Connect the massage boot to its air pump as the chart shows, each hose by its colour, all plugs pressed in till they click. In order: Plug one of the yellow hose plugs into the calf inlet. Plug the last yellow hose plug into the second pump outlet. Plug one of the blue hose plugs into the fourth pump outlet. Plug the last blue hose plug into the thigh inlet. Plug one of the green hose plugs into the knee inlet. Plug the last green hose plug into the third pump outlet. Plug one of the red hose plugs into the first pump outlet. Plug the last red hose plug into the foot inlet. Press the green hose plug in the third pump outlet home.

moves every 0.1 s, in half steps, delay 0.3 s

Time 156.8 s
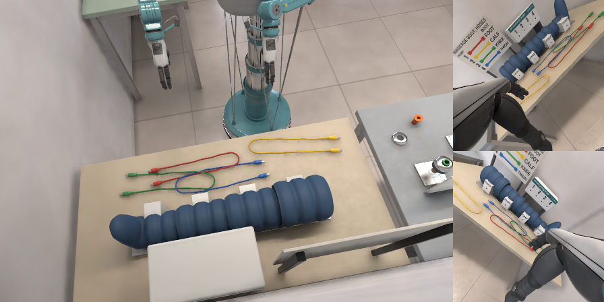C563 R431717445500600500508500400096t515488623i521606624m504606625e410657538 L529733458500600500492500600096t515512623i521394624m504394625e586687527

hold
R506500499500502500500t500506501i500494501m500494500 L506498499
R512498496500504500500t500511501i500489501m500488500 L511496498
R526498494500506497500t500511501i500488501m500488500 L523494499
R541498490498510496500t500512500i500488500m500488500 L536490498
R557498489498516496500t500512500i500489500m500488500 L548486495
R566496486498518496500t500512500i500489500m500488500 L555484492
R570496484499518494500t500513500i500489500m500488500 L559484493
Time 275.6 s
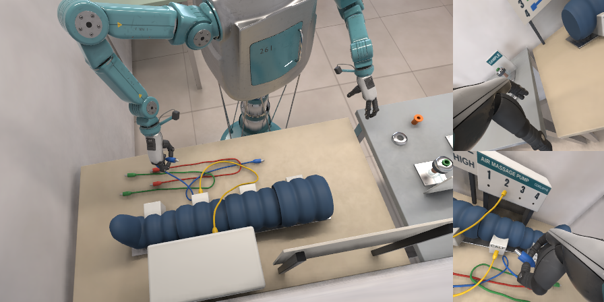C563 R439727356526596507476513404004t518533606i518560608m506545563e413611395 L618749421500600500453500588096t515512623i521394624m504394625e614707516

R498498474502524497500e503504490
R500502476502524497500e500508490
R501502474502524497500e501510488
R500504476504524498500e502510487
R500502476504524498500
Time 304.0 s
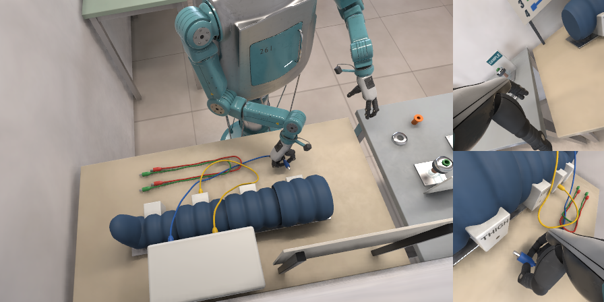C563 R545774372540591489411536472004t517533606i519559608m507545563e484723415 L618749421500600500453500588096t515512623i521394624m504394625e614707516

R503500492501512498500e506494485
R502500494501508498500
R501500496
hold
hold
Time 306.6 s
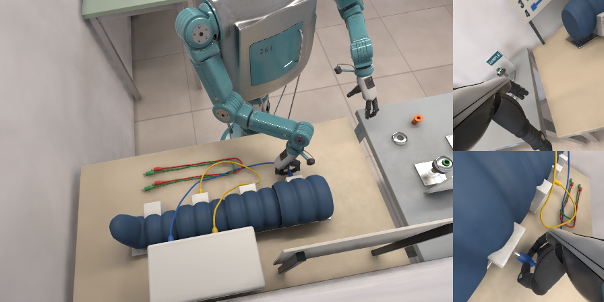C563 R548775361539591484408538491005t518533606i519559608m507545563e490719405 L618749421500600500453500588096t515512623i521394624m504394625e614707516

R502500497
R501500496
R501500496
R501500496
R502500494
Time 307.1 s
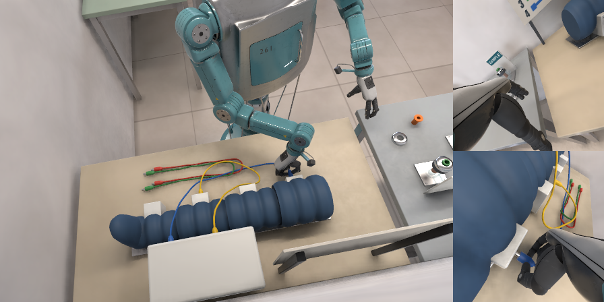C563 R548775361539591484408538491004t518533606i519559608m507545563e490719405 L618749421500600500453500588096t515512623i521394624m504394625e614707516

R502498494
R500500500
hold
hold
hold
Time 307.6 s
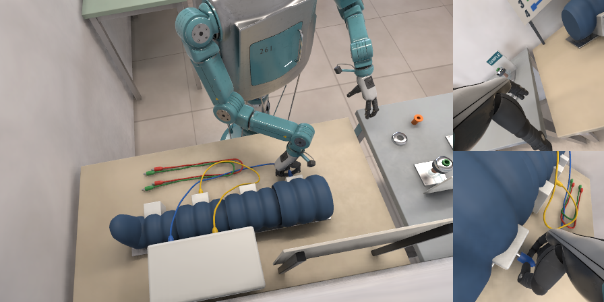C563 R548775360539591484408538491004t518533606i519559608m507545563e491719404 L618749422500600500453500588096t515512623i521394624m504394625e614707516

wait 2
Rt502508496i501490494
R501500498t503514493i503485491
R501500496t503515492i504484490e500496490
R501500496500502500500t503516492i504483490
R500500493
R501500491
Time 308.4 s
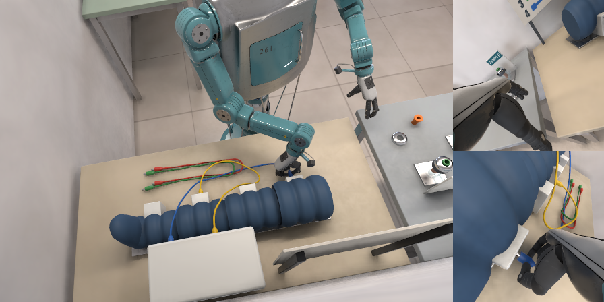C563 R548775360539591484408538491004t518533606i518559608m507545563e490719405 L618749421500600500453500588096t515512623i521394624m504394625e614707516

R501498488
hold
R501500491
R503500490
R502500487
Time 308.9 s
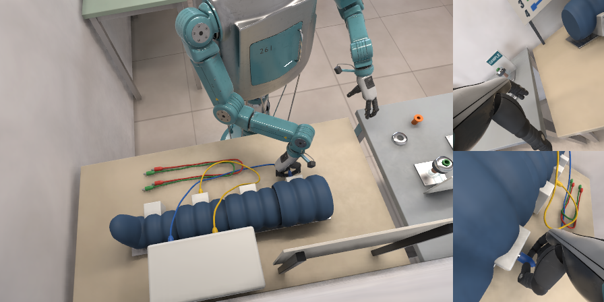C563 R548775359539591484408538491004t517533606i518559608m507545563e491718403 L618749422500600500453500588096t515512623i521394624m504394625e614707516

R503500485
R503500485
hold
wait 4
R503500485t505519490i504480487
Ri505480486
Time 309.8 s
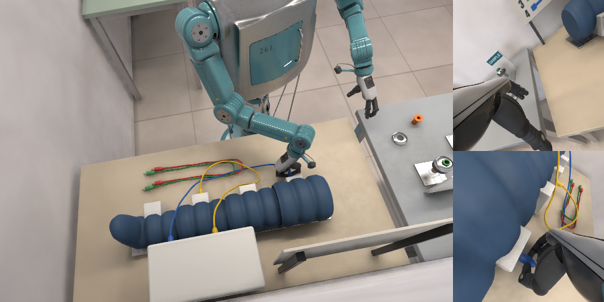C563 R548775359539591484408538491004t516533606i518559608m507545563e491718403 L618749422500600500453500588096t515512623i521394624m504394625e614707516

R503500482500502500500t506520489
R504500481i505479486
R503500478t504520488
R503500478498502499500e501494481
R503500475
R503498475
R503498475
R503498475
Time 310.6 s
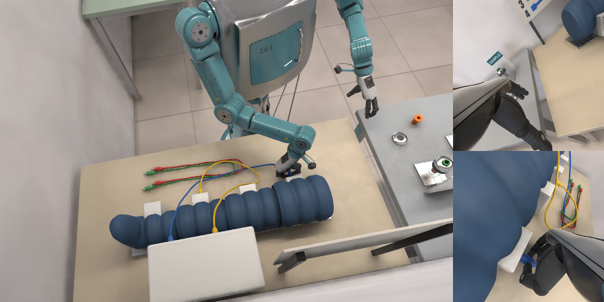C563 R549775358538591484408538492003t515534605i518559608m507545563e491718402 L618749422500600500453500588096t515512623i521394624m504394625e614707516

R505500476
R505500476
hold
hold
hold
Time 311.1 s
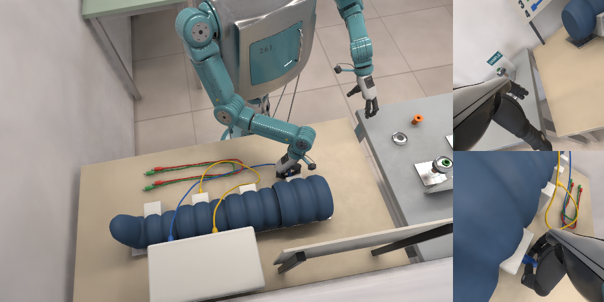C563 R549775358538591484408538493003t512535605i518560608m507545563e491717401 L618749422500600500453500588096t515512623i521394624m504394625e614707516

hold
R505498476
hold
R503498475
hold
R503498475
hold
R503498475
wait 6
R503496475
hold
R501496474
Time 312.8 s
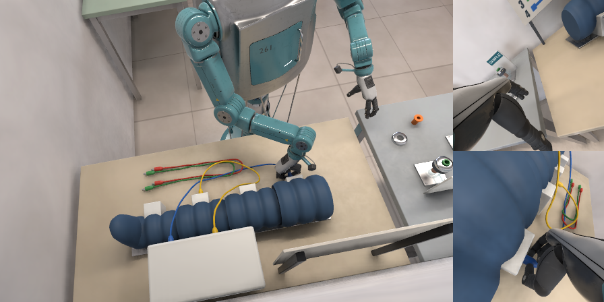C563 R549775357538591484408538493002t511535605i518560608m507545563e491717401 L618749422500600500453500588096t515512623i521394624m504394625e614707516

hold
R503494475
hold
hold
hold
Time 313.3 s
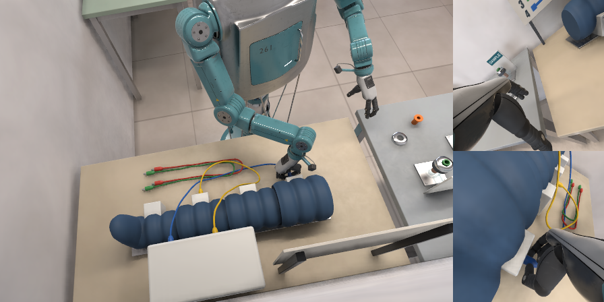C563 R549774357538591484408538493002t511535605i518559608m507545563e491717400 L618749422500600500453500588096t515512623i521394624m504394625e614707516

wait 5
R503496475
R501496474
R502496472
R502496472497502500500
R504496471
R504496471498502499500
R503498475
R504498473
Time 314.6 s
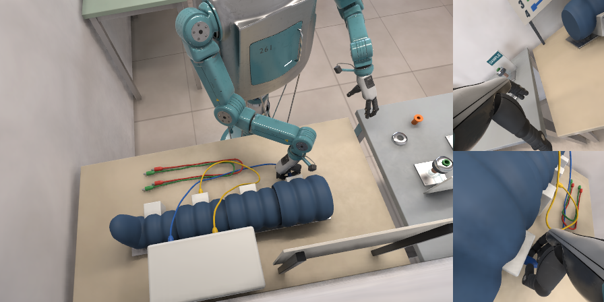C563 R549774357538591484407537493002t511535605i518560609m507545563e492717400 L618749422500600500453500588096t515512623i521394624m504394625e614707516

hold
hold
hold
hold
hold
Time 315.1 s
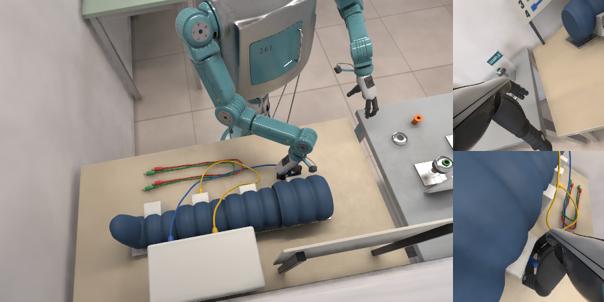C563 R549774356538591484407537494002t511535605i518560609m507545563e493716400 L618749422500600500453500588096t515512623i521394624m504394625e614707516

hold
R501498481
R501498488
R501498496
R499500502
R499500504
R499498504500500500500
R498498503
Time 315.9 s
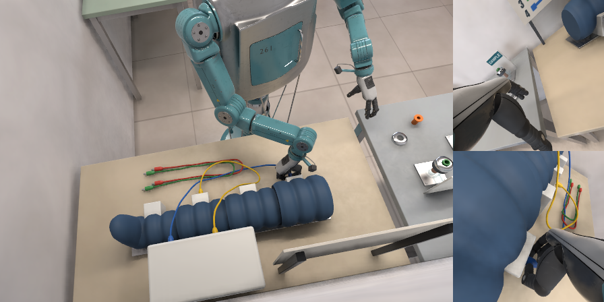C563 R549774356538591482408538494003t512535605i518559609m507545563e492717400 L618749421500600500453500588096t515512623i521394624m504394625e614707516

R498500503
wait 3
Rt503510495i502488494
R499500502t499500500i500499500
Rt500499500i500501500
Rt501498500i500501499
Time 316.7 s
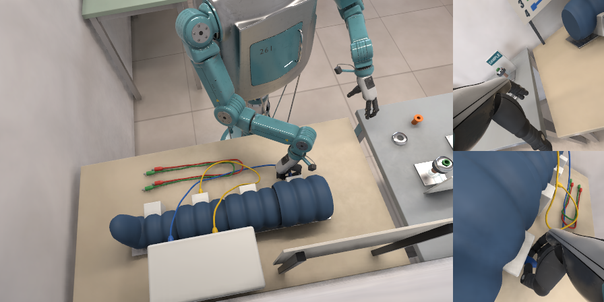C563 R549774356538591482408538494003t513534606i518559609m507545563e491717401 L618749421500600500453500588096t515512623i521394624m504394625e614707516

Rt501497500i500501499
Rt500497500i500502499
Rt501491500i499508499m500499504
Rt502492501i499508499m500498507
Rt503496500i499505499m500498508
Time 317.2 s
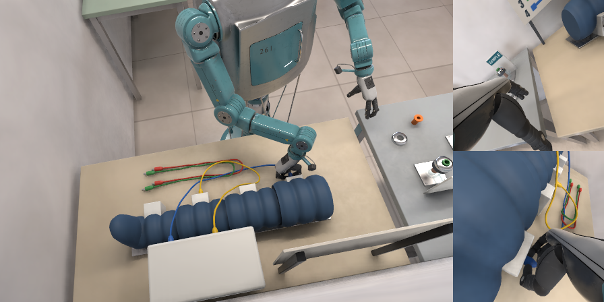C563 R549774357538591482408538494007t513531606i518562609m507545563e492717401 L618749421500600500453500588096t515512623i521394624m504394625e614707516

Rt503500500i500501500m500500506
Rm500501504
Rt501501500m500501503
hold
hold
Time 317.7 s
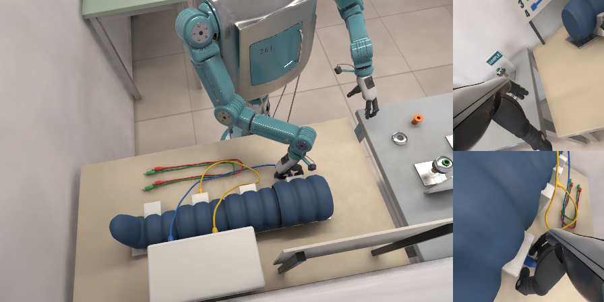C563 R549774357538591482408538494017t516525606i517569608m507543572e491717401 L618749421500600500453500588096t515512623i521394624m504394625e614707516

R499492504 L497500498
R497482508500498500500 L492502497
R494468515500496500500e486504500 L486502495499498502500
R491456520500494500500 L481502492499496502500
R483454524499488502500 L475502490498496503500
R476462527500480503500 L474502489498494503500
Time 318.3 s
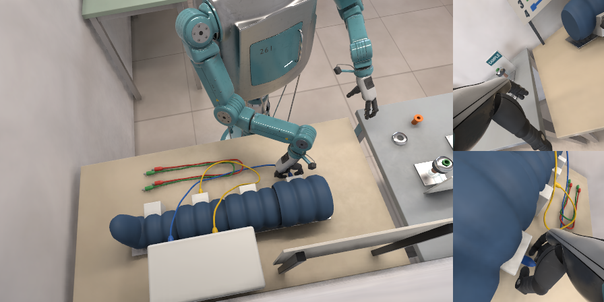C563 R548772357538591483408538494016t517525606i517569608m507544574e491718402 L618749421500600500453500588096t515512623i521394624m504394625e614708515

R470472525500474503500 L473502490498494503500
R467480523500470503500 L471502489499496502500
R467482519500468503500 L471502489498496503500
R469484520502468501500e448500483 L469502488498494503500
R467484519502468501500e443488460 L471502489498494503500
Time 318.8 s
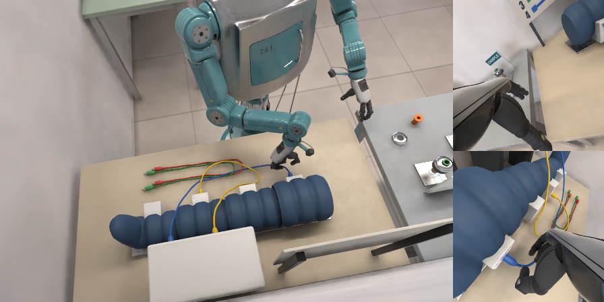C563 R543762364540591488409537480016t517525606i517569608m507544574e483720402 L611750419497600498449500586096t515512623i521394624m504394625e609712513

R467484519502468504500e441478448 L472502488496496502500
R466482517502468504500 L472502488498496503500
R466484520502468504500 L472504488499496502500
R465490522500468503500 L472502488499494502500
R465496519499470504500e452486485 L472502488498494503500
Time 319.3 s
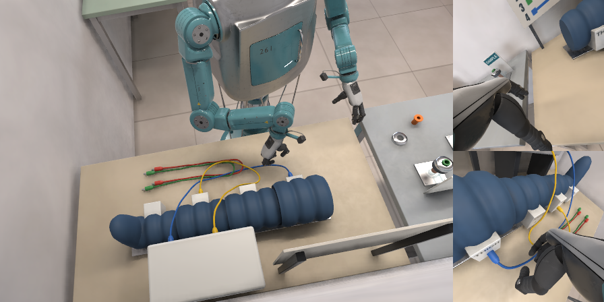C563 R535757370539592500418535455016t517525606i517569608m507544574e468718396 L603750415495600495445501583096t515512623i521394624m504394625e602716510

R466500517498470506500 L472504488498496503500
R467504516498468506500 L472506488498496503500
R465508519498468506500 L472504488498494503500
R465510519497468505500 L472502488498494503500
R466510517497468505500 L470502486498496503500
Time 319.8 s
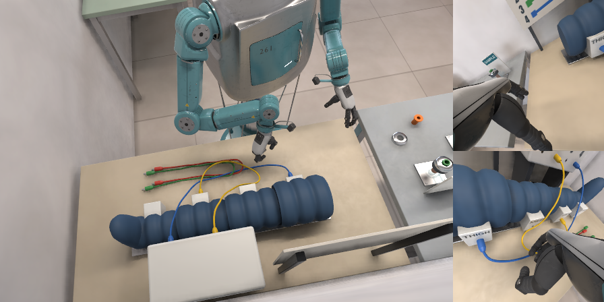C563 R525755376534593510433532433016t517525606i517569608m507544574e455715392 L596751412493600494441501581096t515512623i521394624m504394625e595720506

R466508517498470506500 L470502486498496503500
R467508519498470506500 L472502488498496503500
R467508519497468505500 L474502489499496502500
R467508519497468505500 L471502489499494502500
R466508520497470505500e463472491 L471502489496494502500
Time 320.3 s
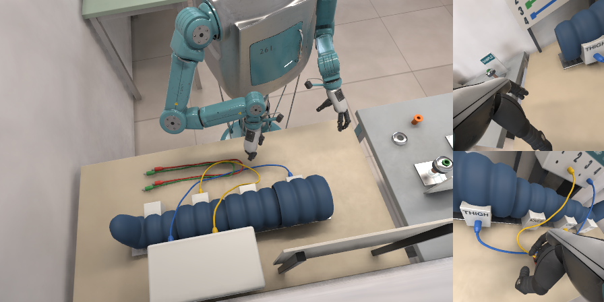C563 R516757381525595517454527415016t517525606i517569608m507544574e443710391 L588752409490599491437501578096t515512623i521394624m504394625e588722503

R466508520497470505500 L472502488498496503500e484504491
R467508519498468506500 L472504488498496503500e498502486
R466510520498468506500 L472504488498494503500e509502484
R466510520497468505500 L472502488498494503500e513502482
R465510519497470505500 L472502488498496503500e511502481
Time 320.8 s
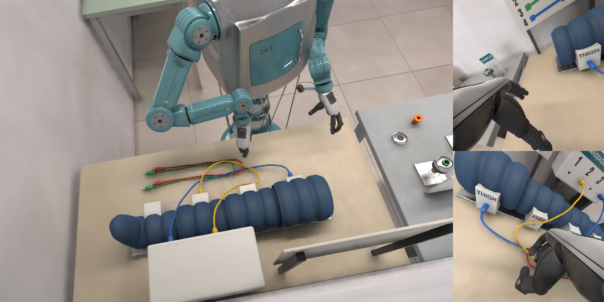C563 R506759386515597519480522405016t517525606i517569608m507544574e432703389 L580752406488599489434501575096t515512623i521394624m504394625e581724500

R466510517498470506500 L471502489498496503500
R467508519498468506500 L471502489498496503500e500504483
R469508520497468505500 L473502490498494503500e509502480
R473510518497472505500 L476502488e509502480
R477508515497476505500 L478502489499496502500e503502482
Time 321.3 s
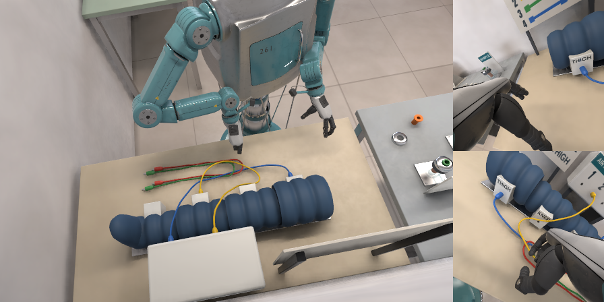C563 R497762391504598519507519402016t517525606i517569608m507544574e423696389 L573753402486598486430500572096t515512623i521394624m504394625e582724495

R482506512498484503500 L483502493499498502500
R488504506499490502500 L490500497499498502500e509500491
hold
hold
hold
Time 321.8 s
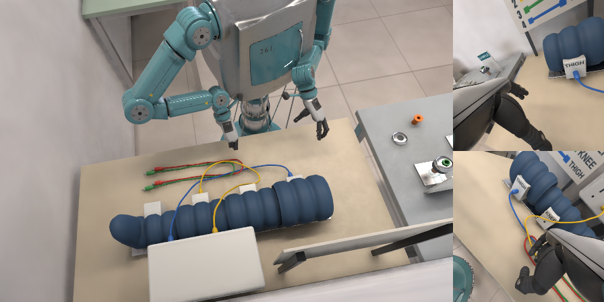C563 R490764395496599516528517406016t517525606i517569608m507544574e418690390 L567754400485598484428500569096t515512623i521394624m504394625e583725491

hold
Re492506519
Re483512537
Re482514546
Re484516550
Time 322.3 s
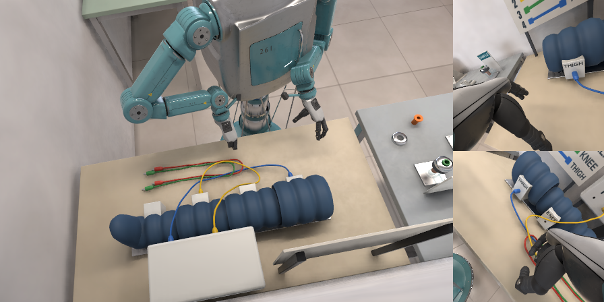C563 R489764396495599516531517406016t517525606i517569608m507544574e417689390 L566753400485597484427500569096t515512623i521394624m504394625e584725490

R500500500e483516554
Re486518558
R500500500500500500500e489518564
R500500500e493518569
Re497518574
